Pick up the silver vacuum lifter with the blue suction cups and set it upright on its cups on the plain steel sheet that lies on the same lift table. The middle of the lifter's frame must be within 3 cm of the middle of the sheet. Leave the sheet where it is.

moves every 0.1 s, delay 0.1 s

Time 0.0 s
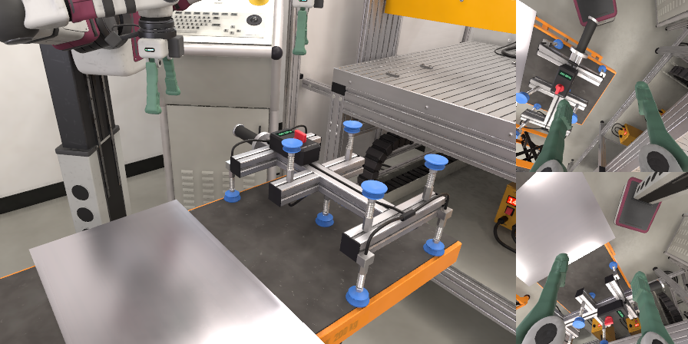C529 R453573447500600500513500599100e408525410 L525556504500600500513500599100e484515546

hold
R500497500 L500497500
R500491500e500491500 L500491500e500491500
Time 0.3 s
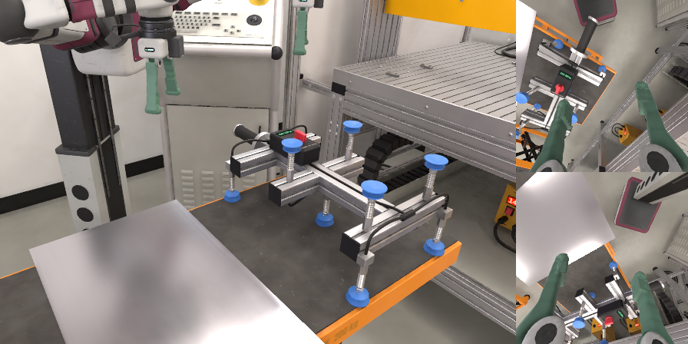C529 R453572447500600500513500599100e408525410 L525556504500600500513500599100e484515546

R500483500e500483500 L500483500e501484500
R499477501e500477500 L500477500e500477500
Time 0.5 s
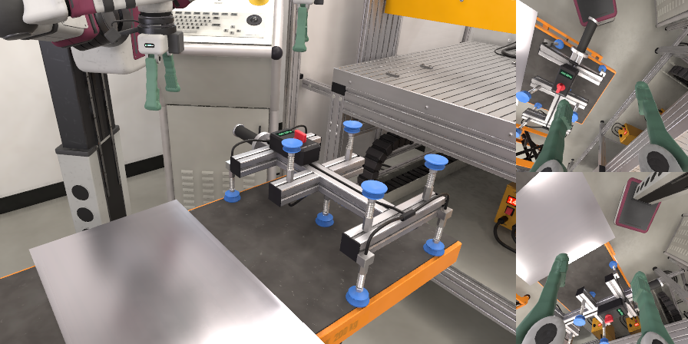C529 R453570447500600500513500599100e408524410 L525553504500600500513500599100e484514546

R499474501e500475501 L499474501e498473500
R500473500e500475501 L500472501e498472500
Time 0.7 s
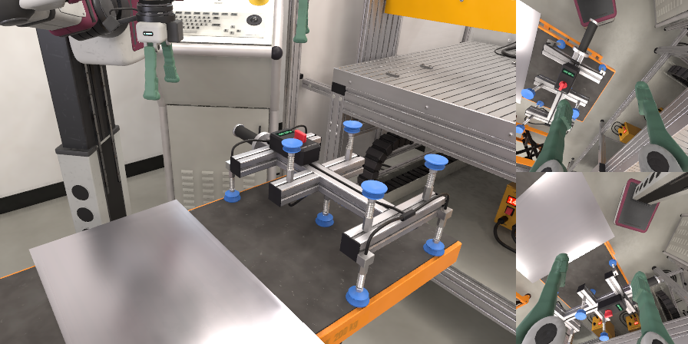C529 R453564447500600500513500599100e408519410 L525548504500600500513500599100e484508546

R500476500e500477500 L500475500e499475500
R500478500e500478500 L500478499e500478500
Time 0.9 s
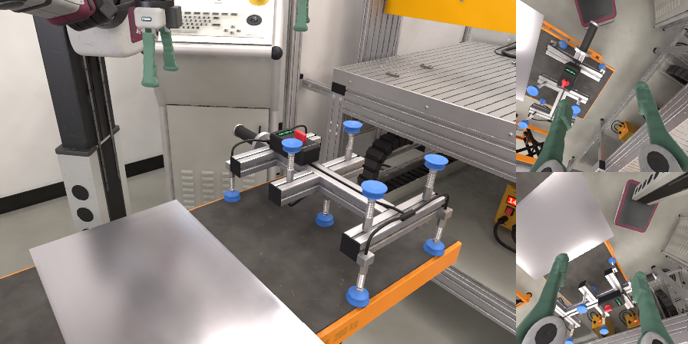C529 R453558447500600500513500599100e408513410 L525542504500600500513500599100e483502546

R500481500e500480500 L500482499e501482500
R500488500e500486499 L501488500e503489500
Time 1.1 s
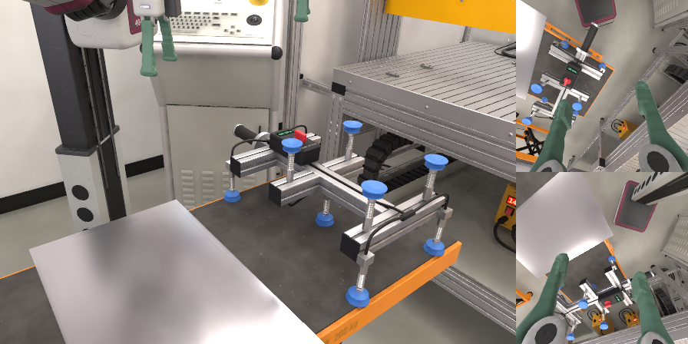C529 R453552447500600500513500599100e408506410 L525536504500600500513500599100e483495546

Le501497500
hold
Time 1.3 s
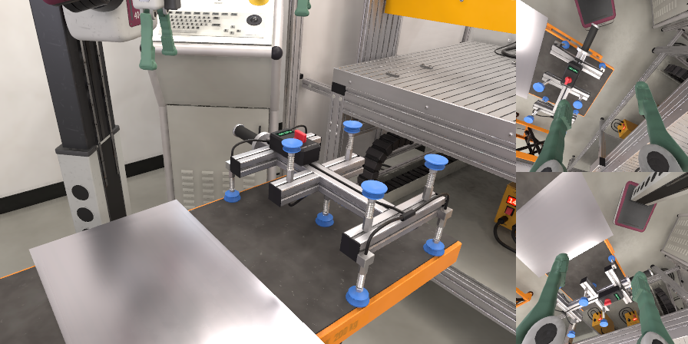C529 R453552447500600500513500599100e408504410 L525535504500600500513500599100e484494546

hold
hold
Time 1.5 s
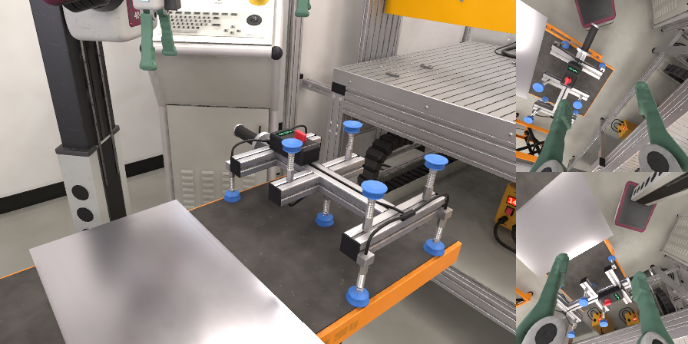C529 R453552447500600500513500599100e408504410 L525536504500600500513500599100e484494546

hold
R509502502502503498500e518537494
R521506504504506496500 Le500500500
